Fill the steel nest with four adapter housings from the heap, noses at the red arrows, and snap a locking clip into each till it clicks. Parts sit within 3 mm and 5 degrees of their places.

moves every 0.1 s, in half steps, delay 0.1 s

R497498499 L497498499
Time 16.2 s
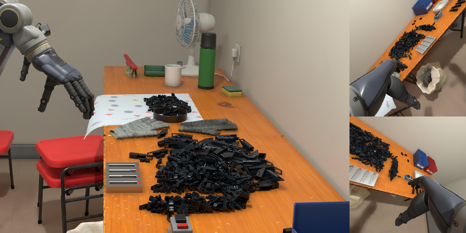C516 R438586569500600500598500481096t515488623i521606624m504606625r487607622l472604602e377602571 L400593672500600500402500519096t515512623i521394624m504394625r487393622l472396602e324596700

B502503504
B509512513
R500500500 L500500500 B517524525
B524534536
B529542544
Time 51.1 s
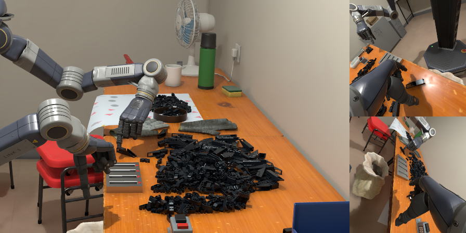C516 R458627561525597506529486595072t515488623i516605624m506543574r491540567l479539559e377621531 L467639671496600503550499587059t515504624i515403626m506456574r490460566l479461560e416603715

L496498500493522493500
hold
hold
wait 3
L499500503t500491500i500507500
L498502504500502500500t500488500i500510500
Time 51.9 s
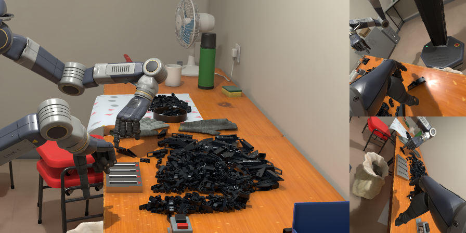C516 R458627561525597506529486595072t515488623i516605624m506543574r491540567l479539559e377621531 L467638671499600500558500582059t515504624i515403626m506456574r490460566l479461560e417601716

L497504502497504499500t500488500i500510500
L498504501497504499500t500489500i500509500
L498506501t500489500i500510500
L497510499500504500500t500490500i500509500
L497518499t500491500i500511500
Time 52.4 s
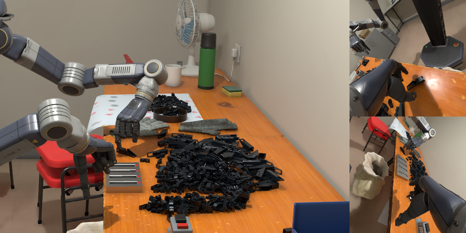C516 R458627561525597506529486595072t515488623i516605624m506543574r491540567l479539559e377621531 L467640671499600499560501580032t515485625i515420626m506456574r490460566l479461560e416602715

L498524501t500491500i500512500
L498522501t500492500i500508500
L498516501t500497500i500506499
L498508501t500501500i500503499
Lt500498500i500502500
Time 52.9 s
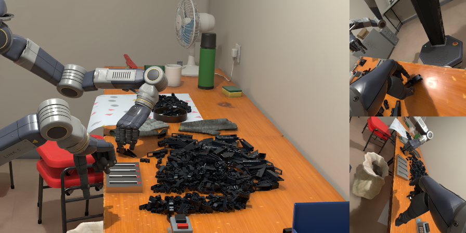C516 R458627561525597506529486595072t515488623i516605624m506543574r491540567l479539559e377621531 L467645671499600499561501579015t515475625i515432626m506456574r490460566l479461560e416603715

Lt500498500
hold
Lt500496500i500505500
Lt500494500i500507500
Li500507500
Lt500495500i501505500
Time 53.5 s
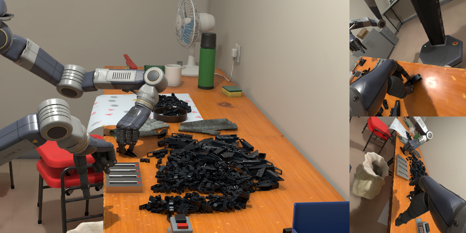C516 R458627561525597506529486595072t515488623i516605624m506543574r491540567l479539559e377621531 L467646671499600499561501579006t515469625i515439626m506456574r490460566l479461560e416603715

Lt500498499i500503499
Lt500494498i501507498m500500498r500500499l500500499
Lm500500497r500500497l500500497
L497496502
L497490502t501495499m500500497r500500497
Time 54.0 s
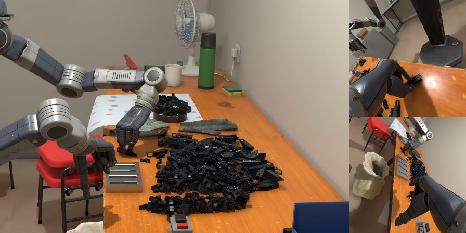C516 R458627561525597506529486595072t515488623i516605624m506543574r491540567l479539559e377621531 L467645671499600499561501579004t515468624i516442626m506456572r490460563l479461557e416603715

L498478501m500500497r500500497l501499498e506488506
L498468501m500500497r500499498e507484507
L498468501e507484507
L498476501e507484507
L498486501m500500499r499499499l500500499
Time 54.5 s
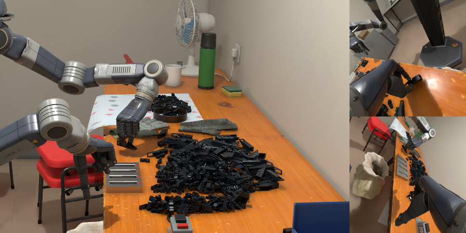C516 R458627561525597506529486595072t515488623i516605624m506543574r491540567l479539559e377621531 L466639671499600499561501579004t515468624i516442626m506456568r490459561l479460555e417600717

hold
hold
hold
L498496485502490499500
L496490467503480498500
L497488441507466496500
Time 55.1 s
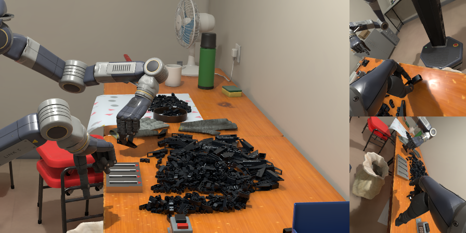C516 R458627561525597506529486595072t515488623i516605624m506543574r491540567l479539559e377621531 L467638669500600500557500582004t515468624i516442626m506456568r490459560l479460554e417601717

L497488418509452495500
L494494403510442494500e494522483
L495500400510440494500
L495508404511444495500
L497514415511450498500
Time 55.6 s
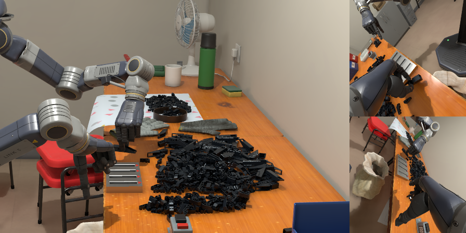C516 R458627561525597506529486595072t515488623i516605624m506543574r491540567l479539559e377621531 L466636646502599510512490599004t515468624i516442626m506456568r490459560l479460554e416606710

L498514440506464499500
L498510466503480498500
L497506488502490499500
hold
hold
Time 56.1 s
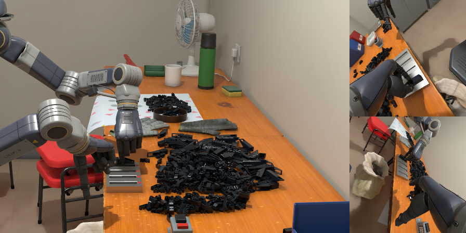C516 R458627561525597506529486595072t515488623i516605624m506543574r491540567l479539559e377621531 L466639634499599516488484598004t515468624i516442626m506456568r490459560l479460554e417607706

hold
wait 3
L501502502
L501504502499500498500
L501504502
L499504503
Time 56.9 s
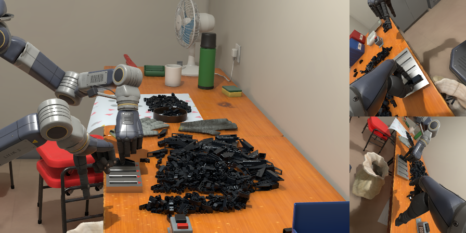C516 R458627561525597507529486595072t515488623i516605624m506543574r491540567l479539559e377621531 L466640634500599515488485598004t515468624i516442626m506456568r490459560l479460554e417608706

L498504501
L498504501
L497502499
L497502499
L497500499496500500500
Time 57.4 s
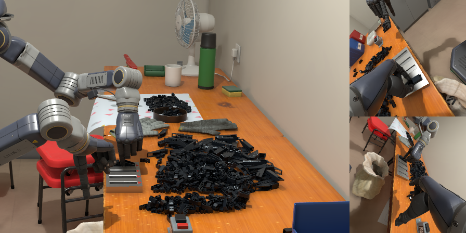C516 R458627561525597506529486595072t515488623i516605624m506543574r491540567l479539559e377621531 L466641634500599515488485598004t515468624i516442626m506456568r490459560l479460554e417608706

L497500502488500500500
L497500507481500500500
L498502508479500501500
L498502508482500502500
L498502508488500503500
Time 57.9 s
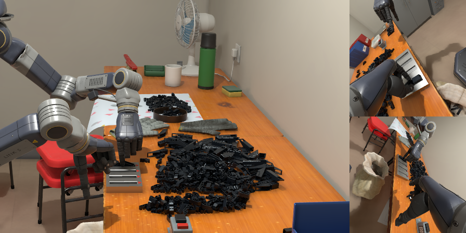C516 R458627561525597506529486595072t515488623i516605624m506543574r491540567l479539559e377621531 L466642634499600502488498599004t515468624i516442626m506456568r490459560l479460554e411613708

L498502504494500501500
hold
hold
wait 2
Lt501497499i501502499
Lt499500500i500501500
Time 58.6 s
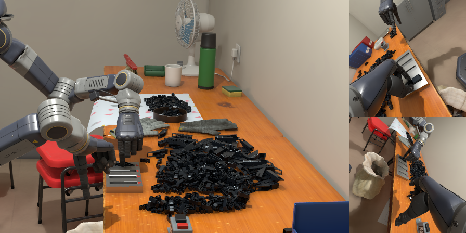C516 R458627561525597506529486595072t515488623i516605624m506543574r491540567l479539559e377621531 L466642635498600498488502599004t515468624i516442626m506456568r490459560l479460554e410614708

Lt500502500i500499500
Lt500503500i499497500
Lt500504500i499496500
Lt500508500i499491500m500500502r500500502l500500501
Lt500508500i499490499m500501503r500501503l500500502
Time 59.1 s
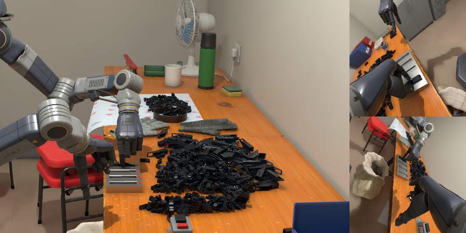C516 R458627561525597506529486595072t515488623i516605624m506543574r491540567l479539559e377621531 L466642635498600498488502599010t515472624i515437626m506456568r490459560l479460555e411614708

Lt501508500i500491499m500501504r500501504l500500503
Li500497500m500501503r500501503l500500502
Lt500502500i500501500m500500502r500500502l500500502
Lt500496500m500500502r500500502
Li500503500
Lm500499502
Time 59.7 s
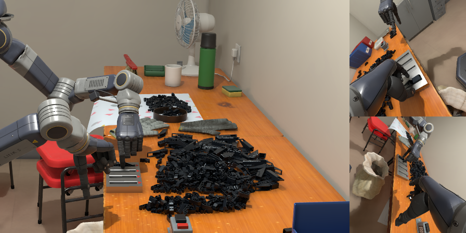C516 R458627561525597506529486595072t515488623i516605624m506543574r491540567l479539559e377621531 L466642635498600498488502599019t515478624i515431625m507457573r490460565l478460558e410614708

Lt500497500l501501501
Lt500497500
Lt500496500
L498498501t499496500
L497496499e503492505
L497488499t500496499
L498476501t500499500
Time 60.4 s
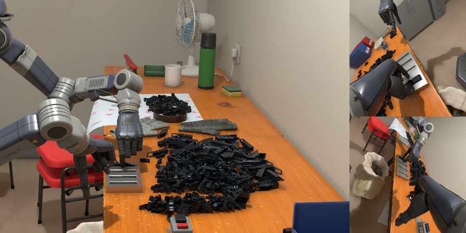C516 R458627561525597506529486595072t515488623i516605624m506543574r491540567l479539559e377621532 L466642635498600498488502599014t515473625i515432625m507456574r490460566l479461559e411612709

L498474501t500501500
L498476501t500502500
L498484501t500502500
L498492501
hold
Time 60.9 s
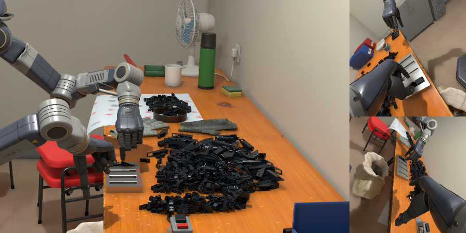C516 R458627561525597506529486595072t515488623i516605624m506543574r491540567l479539559e377621532 L466636635498600498488502599014t515474624i515432625m507456574r490460566l479461559e413611709

hold
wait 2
L504498510499490498500t500509500i500491500
L509498523499478494500t500517500i500483500
L515496540498462489500t500524500i500476500
L522494555501448486500t500522500i500479500
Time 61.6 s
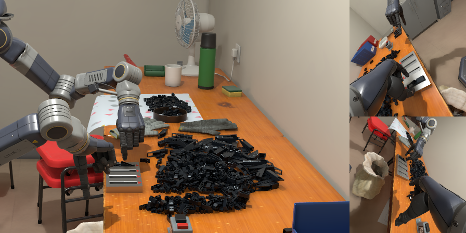C516 R458627561525597507529486595072t515488623i516605624m506543574r491540567l479539559e377621532 L468636638502600497477503597032t515485625i515420626m507456575r490460566l479461559e408614712

L529496562501440483500
L532498565503436482500
L531500563506436482500
L532500560508436483500
L533500562509436485500e483516492
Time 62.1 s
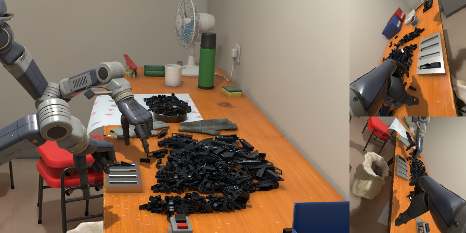C516 R458627561525597506529486595072t515488623i516605624m506543574r491540567l479539559e377621532 L477636654517598505428508569058t515503624i515404626m507456575r490460566l479461559e396622713

L534498563511436484500e495510489
L534496563513434487500e509504485
L533498562514434489500e523494481
L536498562517434490500
L537500564519436493500
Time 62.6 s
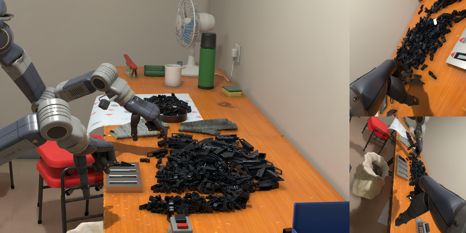C516 R458627561525597506529486595072t515488623i516605624m506543574r491540567l479539559e377621531 L487635672518594527402514516058t515503624i515404626m507456575r490460566l479461559e399622709

L539504563518436496500
L538504561520434497500
L537506560518436498500
L533510555517442501500
L523510542513456502500
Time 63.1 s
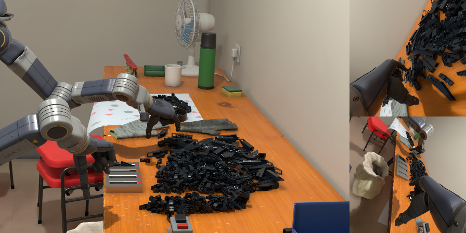C516 R458627561525597506529486595072t515488623i516605624m506543574r491540567l479539559e377621531 L497637690498588548410519460058t515503624i515404626m507456575r490460566l479461559e414613700

L514506527510472501500
L504504514504486500500
hold
hold
L498498501
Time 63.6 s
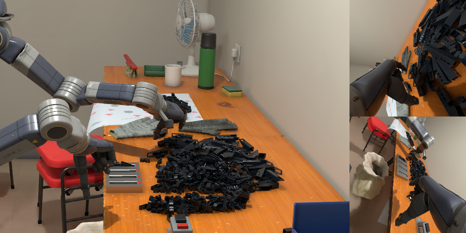C516 R458627561525597506529486595072t515488623i516605624m506543574r491540567l479539559e377621532 L499638695488585551419521446058t515503624i515404626m507456575r490460566l479461559e418610697

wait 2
L498506501501502502500
L498514501
L498522501500502500500
L498524501
L497522502e498502504
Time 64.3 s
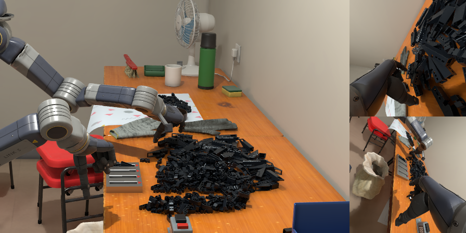C516 R458627561525597506529486595072t515488623i516605624m506543574r491540567l479539559e377621532 L499642695488585552418521447058t515503624i515404626m507456575r490460566l479461559e417611697

L498516501
L499508503
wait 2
Lt501496500i500504500
Lt501492500i500507500
Lt501495501i500504501m500500499r500500499l500500499
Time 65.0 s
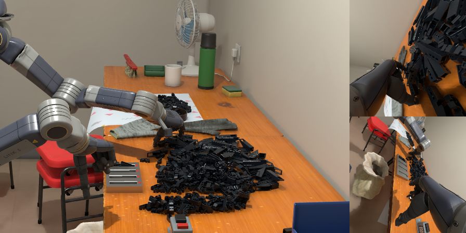C516 R458627561525597506529486595072t515488623i516605624m506543574r491540567l479539559e377621531 L499645695488585552418521447056t515502624i515406626m507456575r490460566l479461559e417611697

Lt500494501i500505501m500500497r500500497l500500498
Lt500495500i500505500l501500497
Lm500500497r500500497
Lm500500497r500500497l501499498
L498494501t500495500i500504500m500500497l500499498
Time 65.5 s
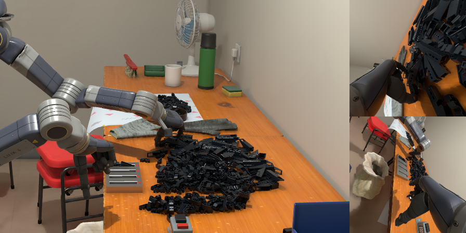C516 R458627561525597506529486595072t515488623i516605624m506543574r491540567l479539559e377621531 L499645696488585552418521447048t515496625i515411626m507456571r490460563l479461556e417611697

L498490501i500505500m500500497r500499498
L500478500t500495500i500506500m500500497r500499498l500499498
L500470500t500494500
L498470501
L498476504
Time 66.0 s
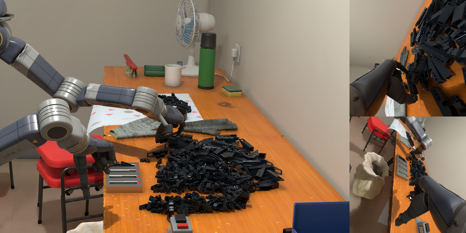C516 R458627561525597506529486595072t515488623i516605624m506543574r491540567l479539559e377621531 L500640695488585552418521447047t515496624i515411625m507456567r490459560l479459554e418610697

hold
L498496501
hold
L498498501
hold
L496494500495500499500
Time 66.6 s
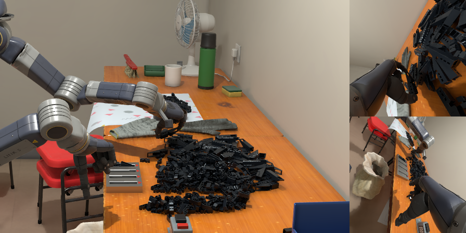C516 R458627561525597506529486595072t515488623i516605624m506543574r491540567l479539559e377621531 L500638696488585552418521447047t515495624i515411625m507456567r490459560l479459553e418609698

L489490497487500494500
L479486496473498486500
L470484497460496480500
L460484496450494476500
L456486494447494474500
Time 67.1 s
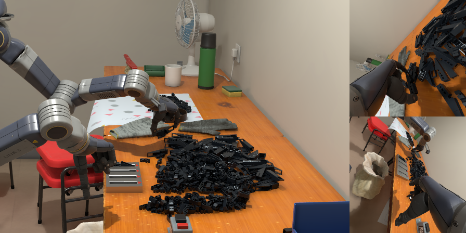C516 R458627561525597507529486595072t515488623i516605624m506543574r491540567l479539559e377621531 L494635693500597525422516440047t515495624i515411625m507456567r490459560l479459553e410617702

L456492494445494471500
L455498495446494470500e419552505
L455502495446494470500
L456506494445494468500
L458512493447494467500
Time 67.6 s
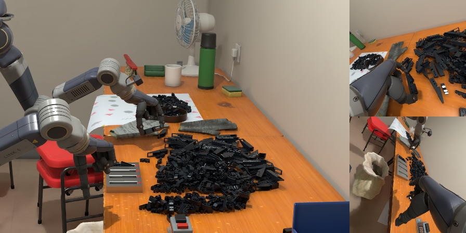C516 R458627561525597507529486595072t515488623i516605624m506543574r491540567l479539559e377621531 L484634689529592475428504430047t515495624i515411625m507456567r490459560l479459553e386631701

L460518492451494466500
L466526495462494472500
L475536497471496480500
L486542497484498489500
L496542500
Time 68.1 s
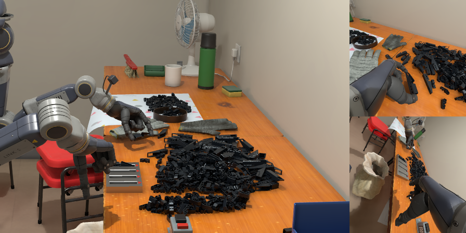C516 R458627561525597506529486595072t515488623i516605624m506543574r491540567l479539559e377621531 L477640686549572450431496427047t515495624i515411625m507456567r490459560l479459553e364638689

L498534501499500498500
L498524501
L496512500
L497506502
hold
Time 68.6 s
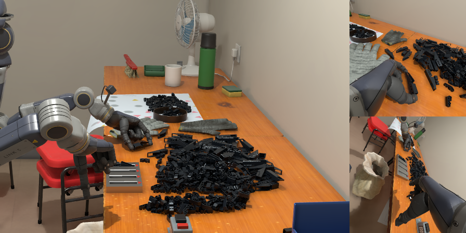C516 R458627561525597506529486595072t515488623i516605624m506543574r491540567l479539559e377621531 L477647686550571450431497427047t515495624i515411625m507456567r490459560l479459553e359638684

hold
Lt500496500i500504500r500499499
Lt500499500i500501500r500499500
Lt500501500i500499500r500501500
Lt500502500i500497500r500501500
Lt500503500i499496500
Lt500504500i499495500
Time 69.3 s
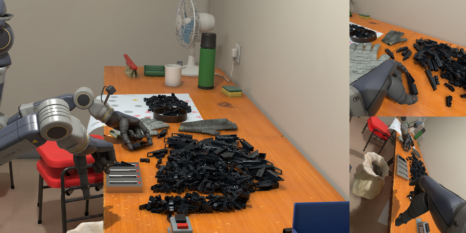C516 R458627561525597507529486595072t515488623i516605624m506543574r491540567l479539559e377621531 L477647686550571450432497427050t515498624i516410625m507456567r490460559l479459553e359638684

Lt500506500i499492500m500500503r500500502l500501502
Li499492499m500500505l500500503
Li499493499m500500506
Lr500500502l500500503
Lm500500503r500500502
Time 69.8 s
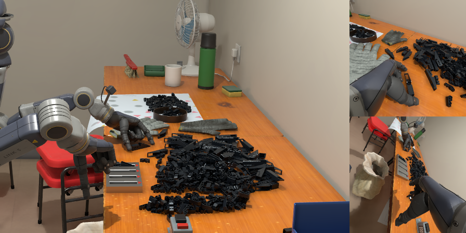C516 R458627561525597506529486595072t515488623i516605624m506543574r491540567l479539559e377621531 L477647686550571450431497427061t514504624i516401625m507456572r490460561l478459556e359638684

L498492501i499500500r500500502
L498482501500502500500i498501500r500500502l500500501
L500474500502508503500i499502500r500500502l500501501
L500472500506516506500i500503500r500500502
L504478502512532509500
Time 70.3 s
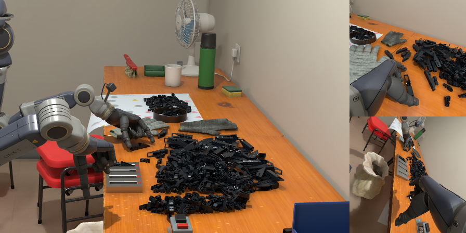C516 R458627561525597506529486595072t515488623i516605624m506543574r491540567l479539559e377621531 L477643686546572449429496430060t514504624i514401625m507456574r490460565l478460559e363638687

L505488504517546513500l501500501
L507492503522552512500l501500501
L504492500522556510500e554480561
L503492498526556508500
L503492498526554505500
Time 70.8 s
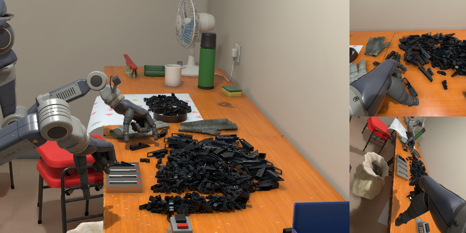C516 R458627561525597506529486595072t515488623i516605624m506543574r491540567l479539559e377621531 L477641686515585450405497468060t514504624i514403625m507456574r490460566l479461560e377634702

L502492496525556503500
L503494498526556500500
L502494496526554496500
L502492496526554493500
L500492496525556492500
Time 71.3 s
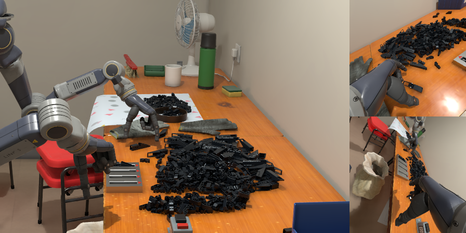C516 R458627561525597506529486595072t515488623i516605624m506543574r491540567l479539559e377621531 L477640686493596472402499519060t514504624i514403625m507456574r490460566l479461560e388626712

L500494496524556490500
L498496497522554486500
L497496495519552486500e514482522
L496496498515542486500
L497496499510530489500
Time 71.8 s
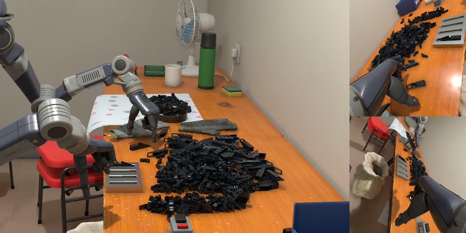C516 R458627561525597506529486595072t515488623i516605624m506543574r491540567l479539559e377621531 L477639686495600495421499561060t514504624i514403625m507456574r490460566l479461560e393622717

L496498498504516495500
hold
hold
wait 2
L498500501t501491500i501510500
L497502502502502499500t501487500i501514500
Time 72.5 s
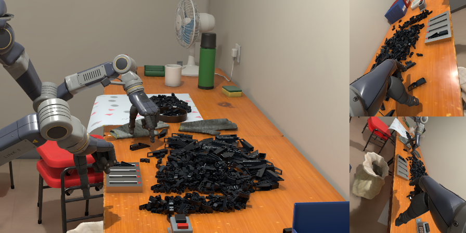C516 R458627561525597506529486595072t515488623i516605624m506543574r491540567l479539559e377621531 L477639686499600500430500572059t514504624i515403625m507456574r490460566l479461560e394621718

L497504502502504499500t500488500i500513500
L494504501500506500500t500488500i500513500
L494506501500506500500t500488500i500513500
L497510502500504500500t500489500i500512500
L498516501t500491500i500510500
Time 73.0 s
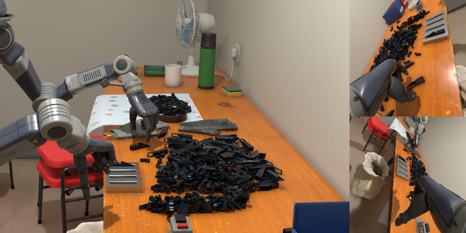C516 R458627561525597506529486595072t515488623i516605624m506543574r491540567l479539559e377621531 L476640686500600500433499575029t515485624i515425625m507456574r490460566l479461560e393621718

L498522501t500491500i500504500
L498522501t500496500
L498518501t500498499i500505499l500500499
Lt500498500i500502500l500501500
L498502501t500497500i500502500
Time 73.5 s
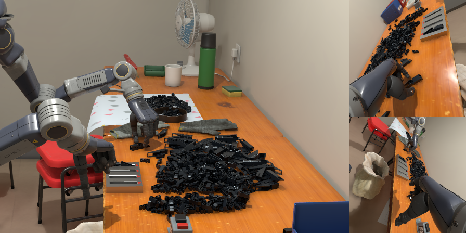C516 R458627561525597506529486595072t515488623i516605624m506543574r491540567l479539559e377621531 L476645686499600500434499575017t515476624i515432625m507456574r490460566l479461559e392622717

Lt501492499i501505499m500500498r500500498l500500499
Lt500499500i500500501m499500500r500500501l500499500
Lt500497500i500503500m500500499r500500499l500499499
Lt499498501i499502501m500500501r500500501l500500501
Li500505500m500500501
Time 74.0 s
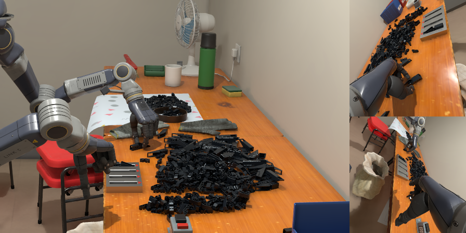C516 R458627561525597506529486595072t515488623i516605624m506543574r491540567l479539559e377621531 L477646687500600500434499575010t516471624i516436625m506456573r490460565l479460559e392623717

Lt499496500i500504500
Lt500495500i501504500
Lt501496499i501504499l500500499
Lt501495498i501505498m500500497r500500497l500500497
L498494501t501494498i501507498l501500497
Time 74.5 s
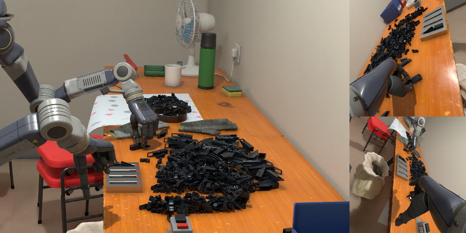C516 R458627561525597506529486595072t515488623i516605624m506543574r491540567l479539559e377621531 L477646687500600500434499575004t515467624i516440625m506456574r490460565l478461559e392623717

L497488499t500494499m500500497
L499478498m500500497r500500497l501499498
L499470498i500505499m500500497
L499470498500502500500
L497476499m500500498r499499499l500500499
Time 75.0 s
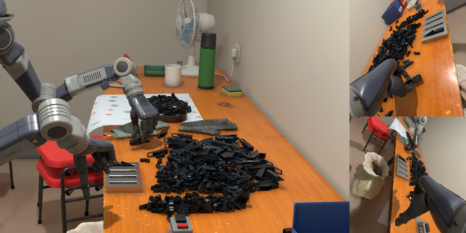C516 R458627561525597506529486595072t515488623i516605624m506543574r491540567l479539559e377621531 L476640686500600500434499575003t515467625i516441626m506456569r491460561l479460555e394621718

hold
L498496501
hold
hold
L496494486503504501500
L494490466503508501500
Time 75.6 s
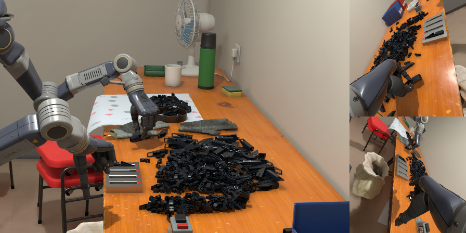C516 R458627561525597506529486595072t515488623i516605624m506543574r491540567l479539559e377621531 L476638685499600501435499576003t515467625i516441626m506456568r490459560l479460555e395620718

L488486439504516502500
L486486415505524504500
L484490397505528504500e542480481
L483496391505530504500
L482498389507530503500
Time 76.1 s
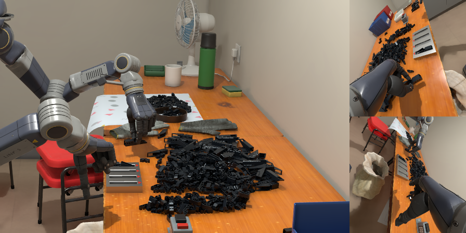C516 R458627561525597506529486595072t515488623i516605624m506543574r491540567l479539559e377621531 L473636662497600506454493588003t515467625i516441626m506456568r490459560l479460555e404616714

L484498390507530503500
L484500390507530503500
L484502393507530503500
L483508400505526501500
L487516414504522500500
